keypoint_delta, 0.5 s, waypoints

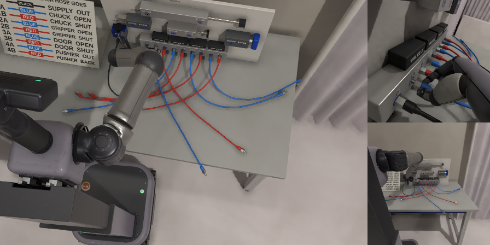R -145 1426 756, 17 81 57, 98 -8 -17, 1, tips 12 30 104, 13 50 105, 5 38 53, -9 36 47. Base. Camera 2281, -2 95 30, 100 2 0

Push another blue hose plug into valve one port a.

R504499506491500502482503504t505526487i506474487m500500500r500499501 B500500500
